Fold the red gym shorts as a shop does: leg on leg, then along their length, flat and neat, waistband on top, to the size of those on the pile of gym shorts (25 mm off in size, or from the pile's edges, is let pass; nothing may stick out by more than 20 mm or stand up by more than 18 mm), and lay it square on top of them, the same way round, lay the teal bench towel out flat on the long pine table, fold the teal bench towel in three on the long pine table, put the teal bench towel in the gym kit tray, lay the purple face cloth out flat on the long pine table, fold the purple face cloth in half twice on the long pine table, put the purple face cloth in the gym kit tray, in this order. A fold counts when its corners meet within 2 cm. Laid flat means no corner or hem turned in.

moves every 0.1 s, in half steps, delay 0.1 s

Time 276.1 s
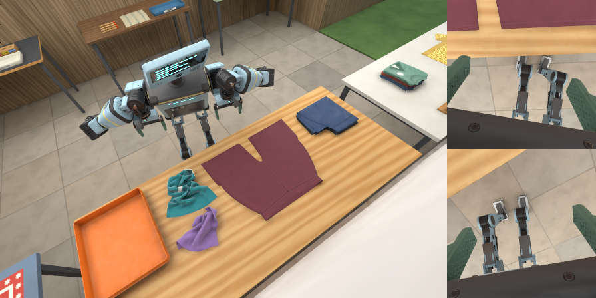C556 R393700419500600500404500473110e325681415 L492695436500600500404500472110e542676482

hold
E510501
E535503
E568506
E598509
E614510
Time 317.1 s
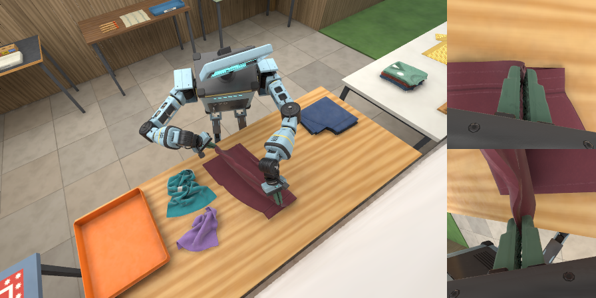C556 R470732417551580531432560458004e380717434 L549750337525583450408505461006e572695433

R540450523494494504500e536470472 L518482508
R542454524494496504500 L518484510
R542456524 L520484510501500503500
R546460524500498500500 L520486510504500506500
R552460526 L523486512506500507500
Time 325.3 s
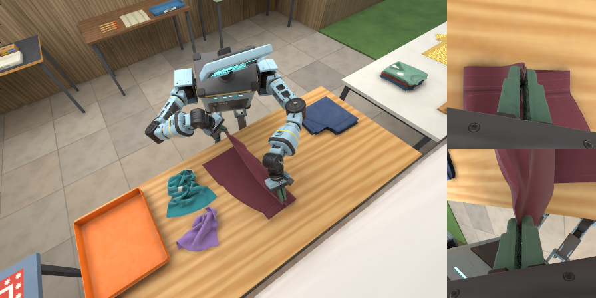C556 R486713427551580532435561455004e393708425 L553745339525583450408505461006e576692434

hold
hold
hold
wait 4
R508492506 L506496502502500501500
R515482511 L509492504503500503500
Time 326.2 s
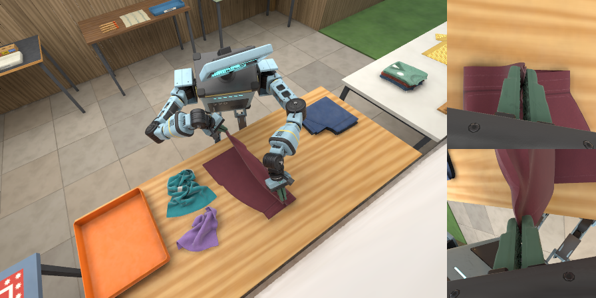C556 R486713427551580532435561455004e394708425 L553745339525583450408504461006e576692434

R520476515 L513488505503500503500
R521474513 L514488508503500503500
R522474514 L516486509503500503500
R526476515 L518484510505500504500
R529476519 L518484510504500506500
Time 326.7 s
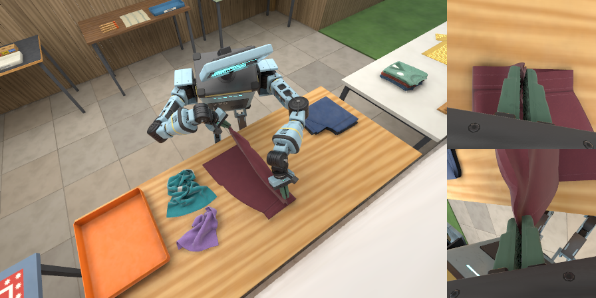C556 R492707430551580532434560455004e400703423 L557742341522585453408503461006e580690436

R531478519 L520486510504500506500
R535478521 L521488513
R537478520 L522488516503500503500
R543480522 L525488519
R546482524 L525490519
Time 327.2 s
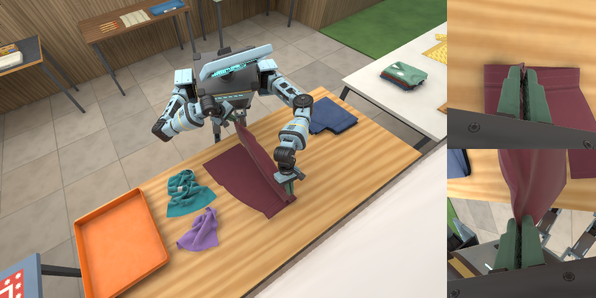C556 R501701435551580532434560455004e409698420 L562738345519588456408500461006e587689439

R542488520 L520494515
R528494512 L511496509
R502514505 L502508501
R481532499e471520503 L496518494
R470544490 L492530492e489508491
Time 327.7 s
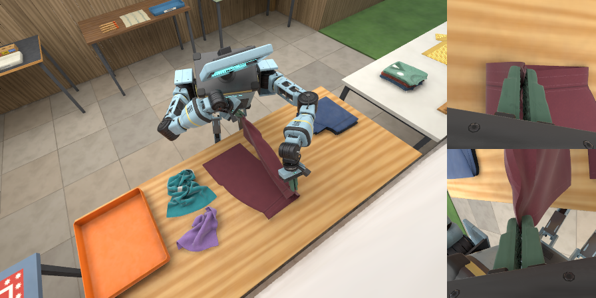C556 R508701439551580532434560455004e412698420 L566738347518588456408500461006e590689440

R469544487 L489532491
R472544488 L485530489
R475542492 L484530487
R474540489 L482526486
R472536488 L481524488498500499500
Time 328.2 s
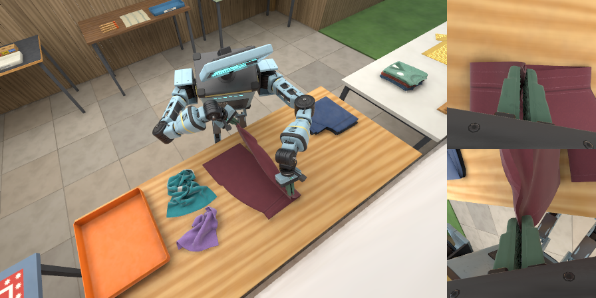C556 R500713436552579532435561455004e403707422 L562746344518588456408500461006e585693437

R472534488 L483522489497500497500
R473532487 L483518489496500494500
R474532485 L485514489494500493500
R476528486 L484512491494502493500
R478524486 L488512493496500494500
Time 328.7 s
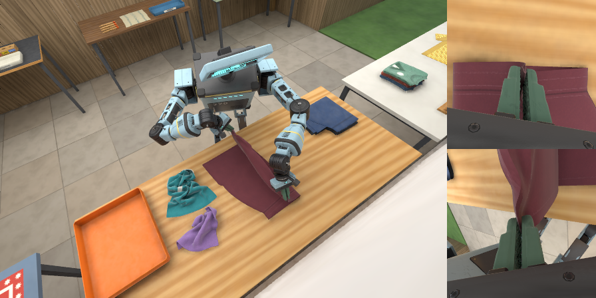C556 R493722432552579532435561455004e396713425 L557751342522586453408502461006e580695435

R479522487 L487510495495500496500
R479520487 L488510493495500496500
R480516490 L488508493495500496500
R488510493 L492504494
hold
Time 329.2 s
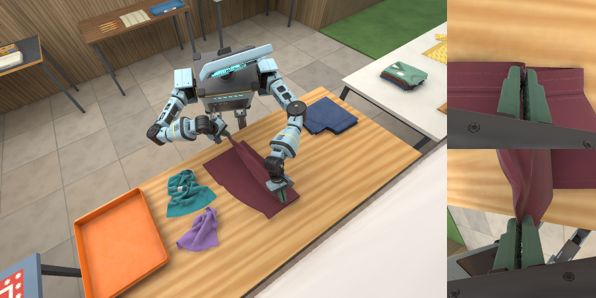C556 R488727429552580532435561455004e391716427 L554753340525583450408505461006e577697434

hold
hold
hold
hold
hold
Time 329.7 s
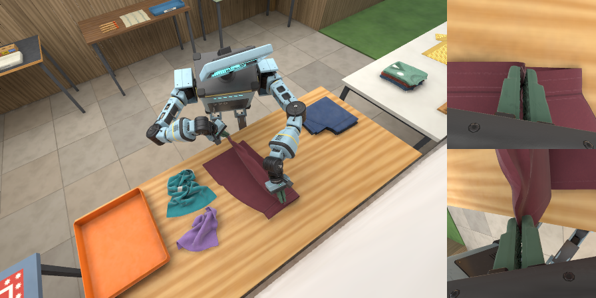C556 R488727429551580532435561455004e391716427 L554753340525583450408505461006e577697434

hold
R493508495 L498504499
R487516490 L495506496
R480522485 L493508495
R479524483 L493508495
R476526484 L492508494
R474526485 L492508494
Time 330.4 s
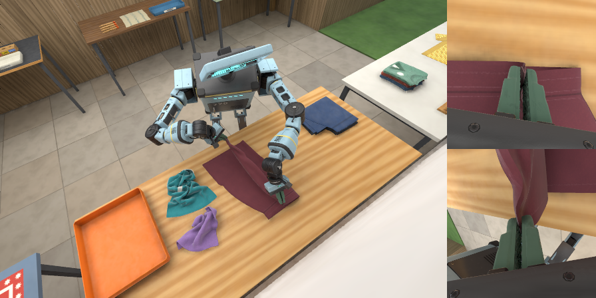C556 R484732425552579532435561455004e387719430 L553755339525583450408505461006e575698433

R471528486 L490508494
R473530487 L490508494
R472532484 L490508494
R471530481 L488510493501500498500
R471534481502502501500e475506518 L488510493500498494500
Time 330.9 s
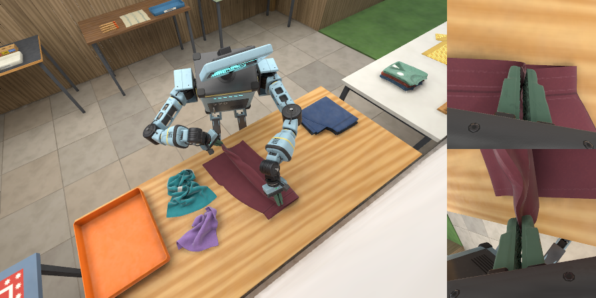C556 R476740421552579532435561455004e381723435 L550758337525583450408505461006e570700432

R471536481504504500500 L490508494500496489500
R471536481505506498500 L492510494499496487500
R469534481504506500500 L492512494499496487500
R468534482504504500500 L490512494500496489500
R472532484504504500500 L490508492500496489500
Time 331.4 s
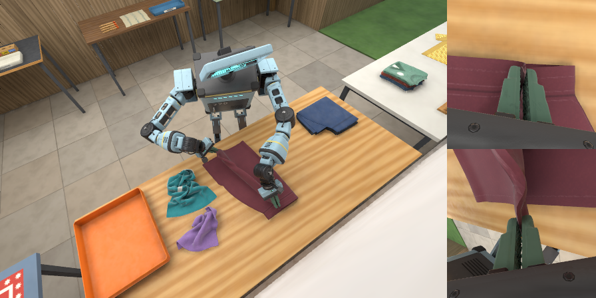C556 R468750416553578533433563460004e375726440 L547760336535580451410514458006e560703430

R472530484504504500500 L490506492500496489500
R472530484504504500500 L490506492499498491500
R474530485 L492508494
R476528486 L492506494
R476526486 L492504494
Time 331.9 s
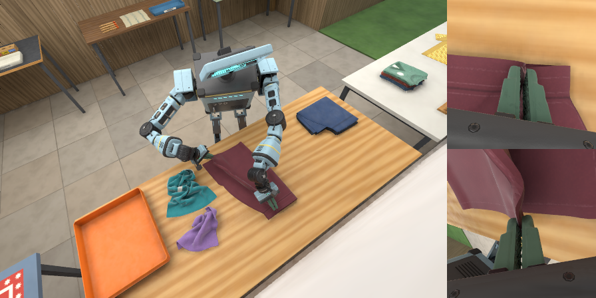C556 R461758412555577534433564464004e373728443 L544762334541577452412520456006e551706430

R477526488 L491504496
R479522489 L493506497
R482518490 L493506495
R488512493 L497504497
hold
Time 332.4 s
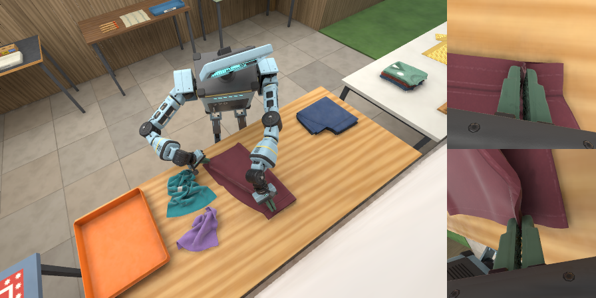C556 R455764409555577534433564464004e371730445 L542764333541577452412520456006e547708430

hold
hold
hold
R500500500500500500514 L501500498500500500503
R500498500500500500504
L498500499500500500507
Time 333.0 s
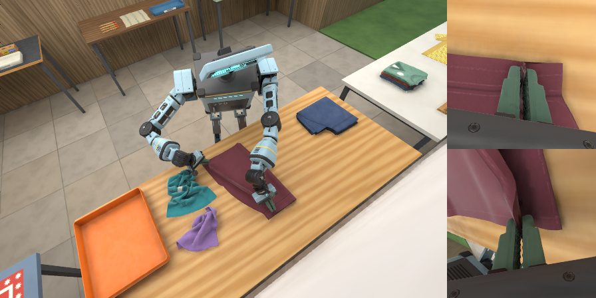C556 R455764409555577534432564463016e371730445 L542764333541577452412520456008e546708430

R499496497 L496498498
R497496497500500500513 L496498498500500500509
R495496496 L498498499497500501500
R493498495500500500518 L497496497495502502510
R493498495 L496494494492504503500
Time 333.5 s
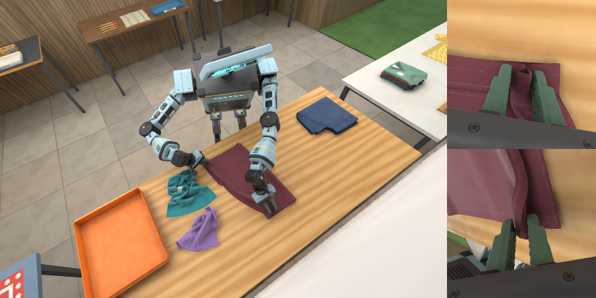C556 R454763408555577534432564463025e371729445 L542763332541577451412519456031e547708430

R492498492500500500507 L492494494490506504510
R489496491 L493492495490506504500e533480499
R480486485500500500505 L493480497491506505505
R464472478 L490460498
R458464476499500502504 L491450505501500503500
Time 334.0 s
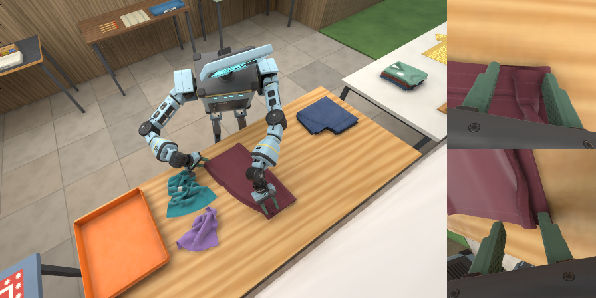C556 R450761405555577534433564463038e370727445 L540759331535574443410512459049e555703430

R465464479496498505500 L493452512505500504500
R475466483494498508500 L501458524508500508500
R484470482494498510500e500472489 L511466537509500510500
R488472482491498511504 L519470549508502512504
R491474481491498511500 L527472559510502513500e585462520
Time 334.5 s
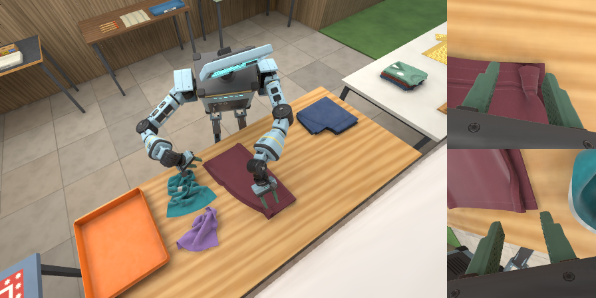C556 R443752400549581531429558460046e370721443 L540748337531579447409508460049e567694432

R494476478490498513500 L531474565510500513500e584462526
R497478477492498514500 L531478567510500513497
R500478478491498511504 L531484565512500512500
R501480481491498511500 L531486565512500512507
R501482483491500511500 L530486564512498512500
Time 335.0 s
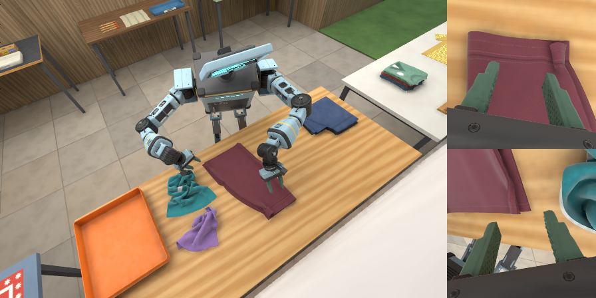C556 R442746394539589524424546454050e373716439 L548742354521586454408502461050e588687440

R502484484493500512500 L527488565513496510500e549486529
R501486481493500512503 L523490564514494508503e539482527
R500486478493500512500 L522492561517494507500
R503484477493500512500 L523494559517494507500
R504484480493500512500 L523496559515494506500
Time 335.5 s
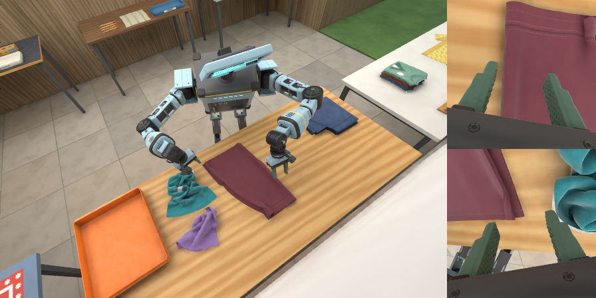C556 R442741389529594518420534451053e378712434 L555738371515593466410499457053e600684448

R505486483494500510503 L523496559512494507503
R503488482494500510500 L523496559512494507500
R503490482494500510500 L524498558515496506500
R507492483494500510500e515480489 L524498556515496506500
R508494482494500510500e515478489 L522498552513496505500
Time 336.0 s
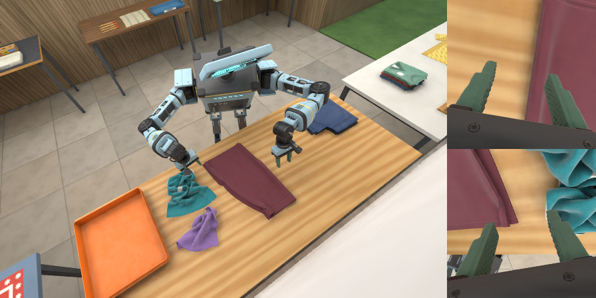C556 R443738384519597512417523449056e383708431 L561738387511597478412499453056e610684456

R508494482494500508500 L520498552511494505500
R505496483494500508503 L519498547510494506503e524496530
R505494483494500508500e514484493 L516498544510496506500
R504494484495500507500e515480491 L515500541509498504500
R506494485495500507500 L516502539509496504500
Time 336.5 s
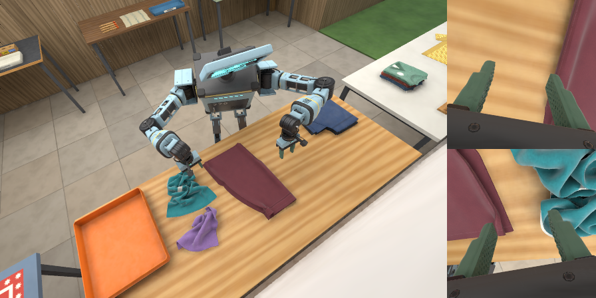C556 R445736379511599507415513448059e387703428 L566737400507599487414499449059e616684464

R505496489 L511502531507496503500
R502498494498500504500
R500500500499500502504 L501500503502500501504
hold
R500500500500500500497 L500502500500500500497
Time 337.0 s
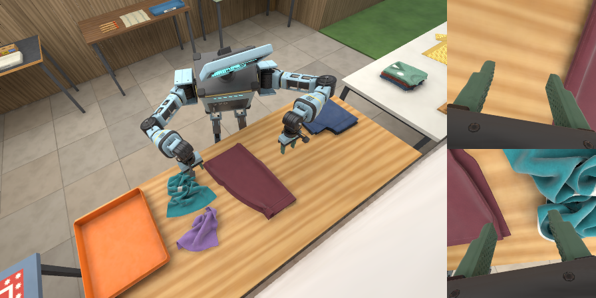C556 R445736377508600505415509448063e389702427 L568737405505600492415500448063e618685466

hold
L500500500
hold
hold
E509499
E532497
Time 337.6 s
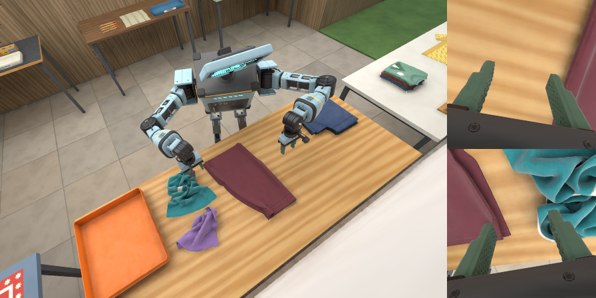C556 R445736377508600505415509448059e389702427 L568737405505600492415500448060e618685466

E566495
E596493
E612492
E609492
E586493
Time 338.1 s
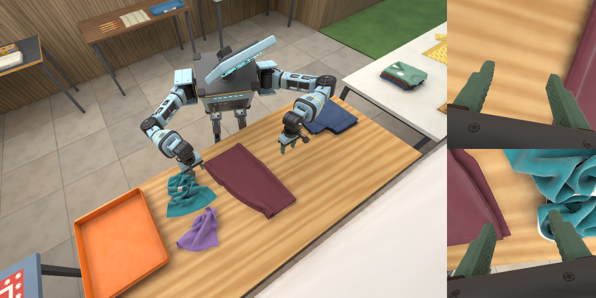C556 R445736377508600505415509448059e389702427 L568737405505600491415500448060e618685466

E552496
hold
hold
hold
hold
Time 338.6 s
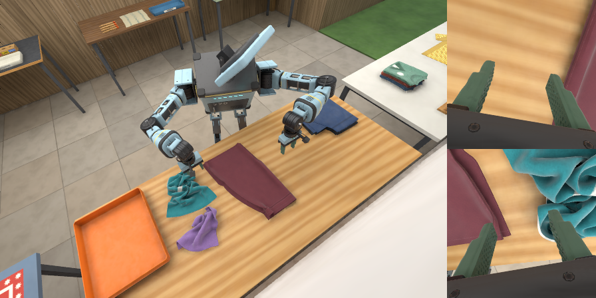C556 R445736377508600505415509448059e389702427 L568737405505600491415500448060e618685466

hold
hold
R509508520498500501492
R519518540498500504480
R523526551498500504500
R523530556499500505486
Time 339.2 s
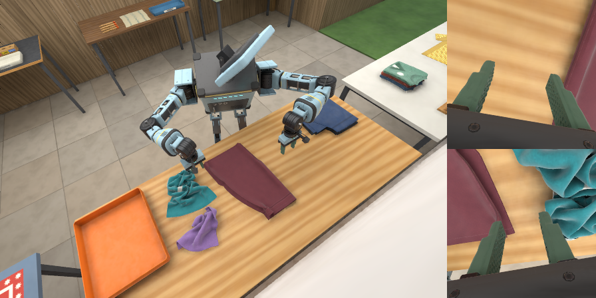C556 R449739384506600504415507448039e387704428 L568737405505600491415500448060e618685466

R521536560497500506500
R519540561497500506487
R520544558497500506500e490512506
R521546552498500504495e499518503
R519548549499500503500e498524504
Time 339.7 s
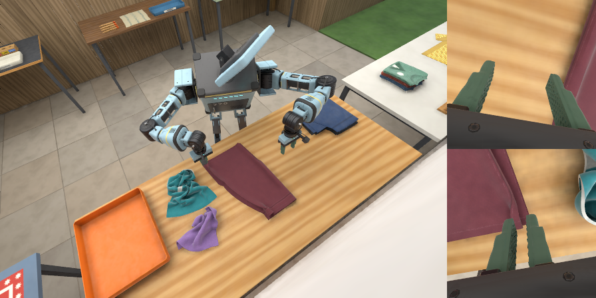C556 R454750400500600500415500448006e385709430 L568737405505600492415500448060e618685466

R515550547500500500494
R512546541
R511538531
R507522517
R503508505
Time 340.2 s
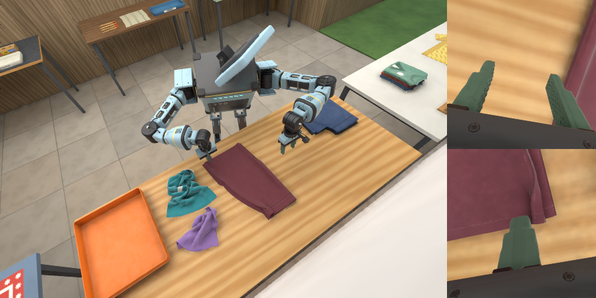C556 R458761409500600500415500448000e384715431 L568737405505600491415500448060e618685466

hold
hold
R501508502
R502516503
R501520502
R497520499
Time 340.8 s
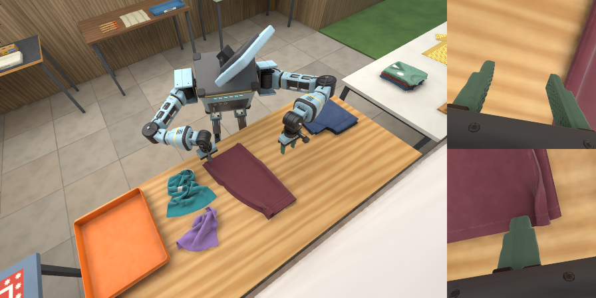C556 R458764410500600500415500448000e384717431 L568737405505600491415500448060e618685466

R496518498
R495514499
R491508496
R487506494
R484504488
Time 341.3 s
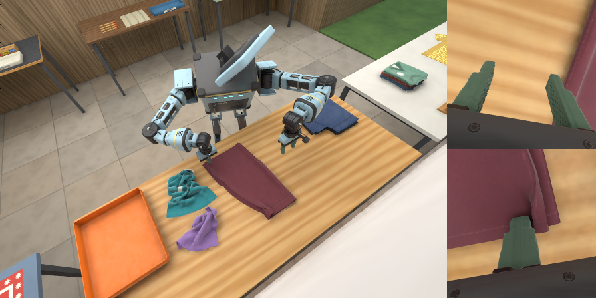C556 R456767409500600500415500448000e383718432 L568737405505600491415500448060e618685466

R482504485
R479502484
R478500485
R479500487
R479500487
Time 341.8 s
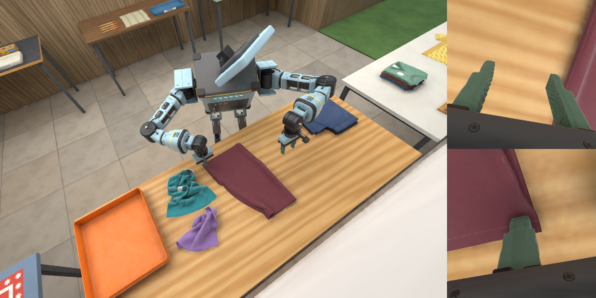C556 R450767405500600500415500448000e379718434 L568737405505600491415500448060e618685466

R481500488
R484500488
R485498490
R488494491
R489490493
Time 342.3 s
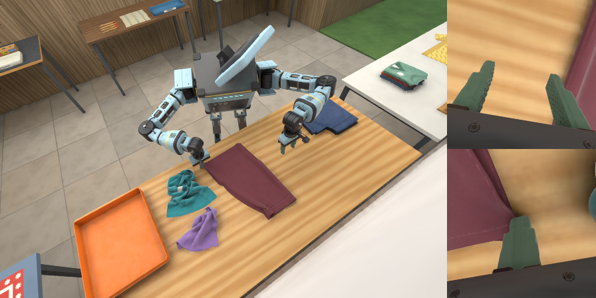C556 R446767402500600500415500448000e377717436 L568737405505600491415500448060e618685466

R492486493
R492484493e497484499
R494482494
R496482493
R499484494
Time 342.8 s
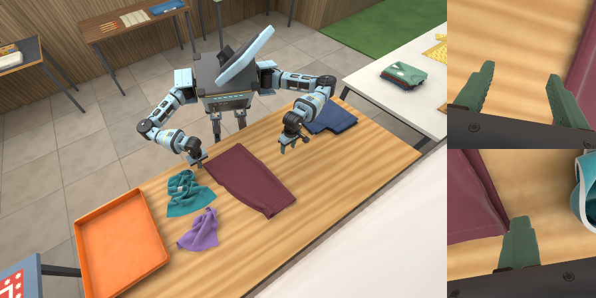C556 R444762400500600500415500448000e376714436 L568737405505600491415500448060e618685466

R500490496
hold
hold
R500476488 L473502493
R501454474 L444502486
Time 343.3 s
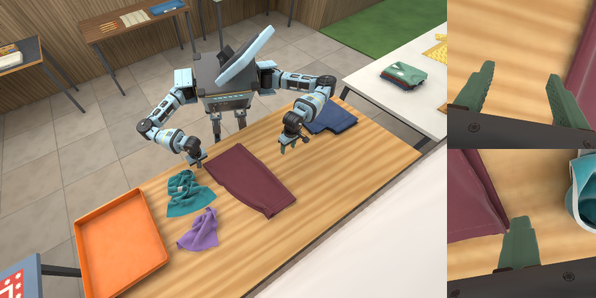C556 R444759399500600500415500448000e377713435 L566737405505600491415500448060e617685465

R502444467 L425504483
R500446468500500500514 L421506483
R503450473500504500507 L422506485500506500500e452490454
R506458478500510500516 L426506485503512501500e449488456
R509468483498520501500 L431502485504520502500
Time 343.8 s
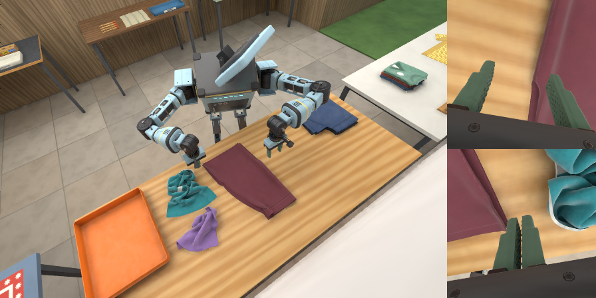C556 R445746391500600500413500451009e381707432 L546739401505600492413500451060e605682452

R509476488499528503518 L434502485506528503500
R513480490500532500500e516486491 L442500487506530503500
R515482494500532500510e512480493 L447500489505530501500
R513488499500530500500e509482495 L456502491505530501500
R513494502500526500507e509490495 L463504492505528501500
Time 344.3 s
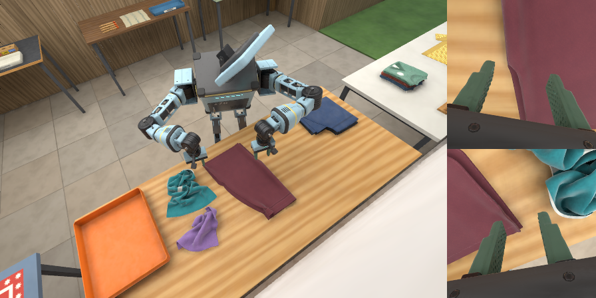C556 R448741389500600500403500477037e385703429 L531739397502600497403501476060e593683443

R515494503500524500500 L471502494504524502500
R515498505500520500500 L478502499504520502500
R509498504500512500500 L490502499504512502500
hold
hold
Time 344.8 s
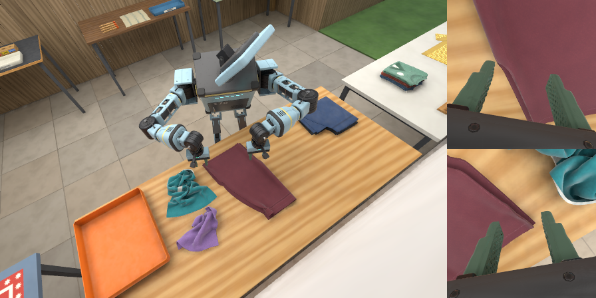C556 R451740390500600500400500491044e387702428 L526740397500600501400500491060e589684441

hold
B500499502
B500495508
B500489517
B500482526
B499477534
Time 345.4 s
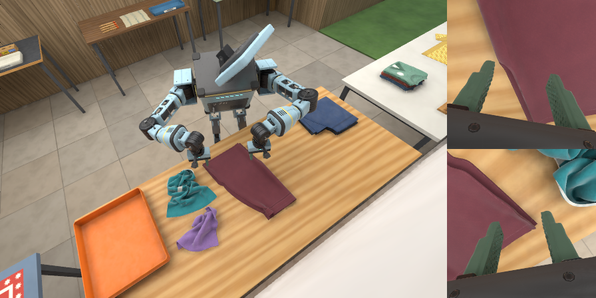C556 R453740388499600500401499488044e387702423 L528740398500600501401500487060e589684445

B499473540
B500469546
B501466550
R499502498 B500465553
B500464554
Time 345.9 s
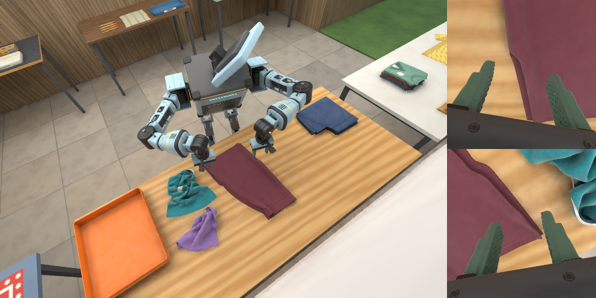C556 R460740382499600500404500471044e390702405 L532740404500600500404500471060e585684462

B500465553
B500466551
B500469547
L500500500 B500472542
B500476536
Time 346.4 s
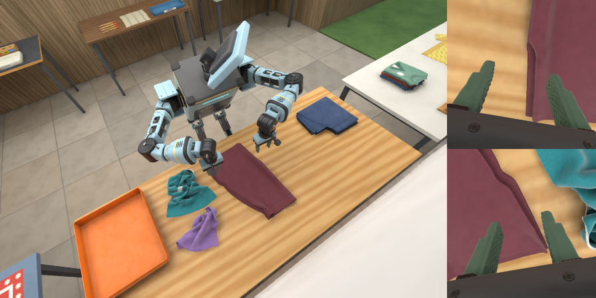C556 R469740377499600500411500454044e396702387 L536740412500600500411500454060e577684479

B500481529
B500487520
B500493511
hold
hold
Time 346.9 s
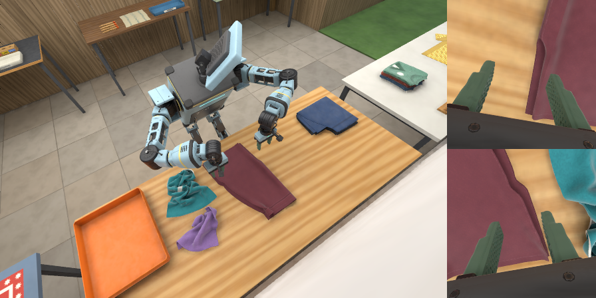C556 R474740376499600500415500447044e399702381 L538740416500600500415500447060e574684484

hold
hold
hold
E494500
E473500
E441500
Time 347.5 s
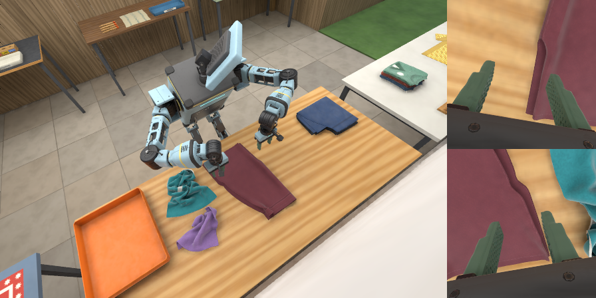C556 R474740376499600500415500447044e399702381 L538740416500600500415500447060e574684484

E406500
E379500
E365500
E366500
E382500
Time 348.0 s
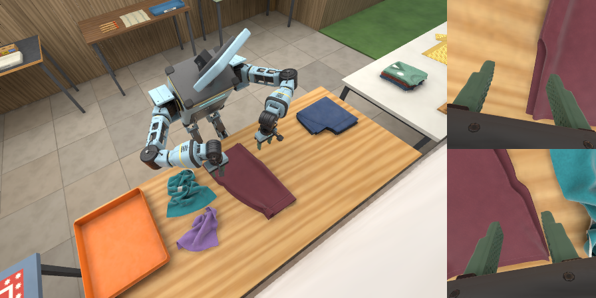C556 R474740376499600500415500447044e399702381 L538740416500600500415500447060e574684484

E411500
E447500
hold
hold
hold
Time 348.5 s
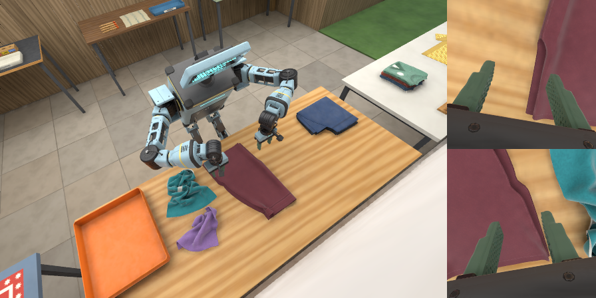C556 R474740376499600500415500447044e399702381 L538740416500600500415500447060e574684484

hold
hold
hold
R507510497 L495508490500500500503
R514518492501500498500 L492516479499500502496
R516524489502500497500 L490524470
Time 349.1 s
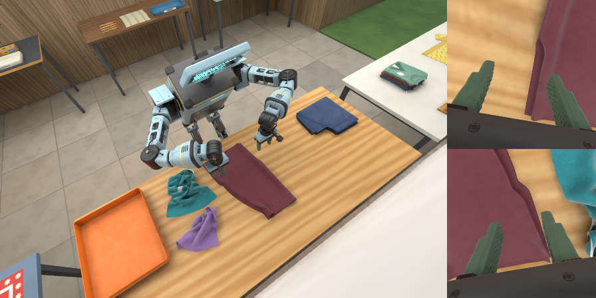C556 R475742375500600501415500447044e400703381 L537741414499600500415499447060e573685482

R516526486 L490528467498502503493
R515532488502502497500 L490532467
R516536489 L492534469496500502500
R516536489500500496500 L494538472496500502500
R515536491500500496500 L494540475498500503495
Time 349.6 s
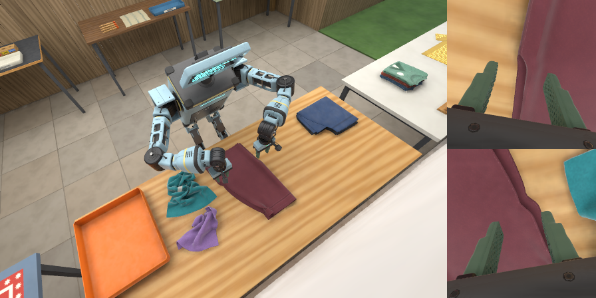C556 R480750372503600502415504447044e403708381 L535750405497600498415496447053e569691476

R513540491502500497500 L496542481498502503500
R510542492502500497500 L499542487
R509542494 L501544491e496516495
R508540498 L500544493
R504540500 L499542494
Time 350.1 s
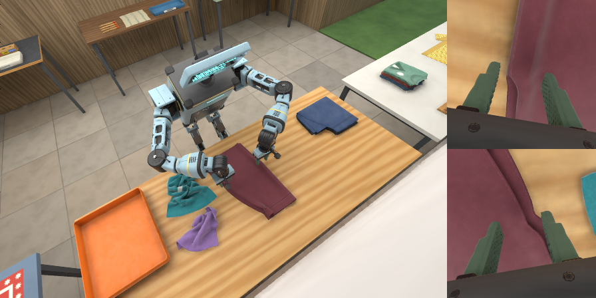C556 R483761370505600504415506447044e404713382 L534761402495600497415494448048e567697473

R501540503 L499540497
R499536502 L500534500
R499528502 L499526502
R499516502 L499516502
hold
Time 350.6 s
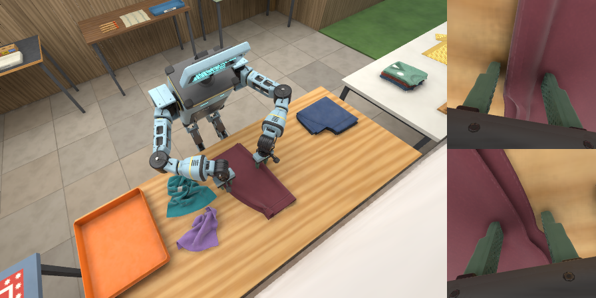C556 R483769370505600503415506448044e404717383 L534769402495600497415494448048e567701473

hold
hold
R502506501500500500494 L500506500500500500494
R503506502500500500488 L498506499500500500488
R502506501e504494498 L497506501
R500506500501500503492 L499506502503500499490
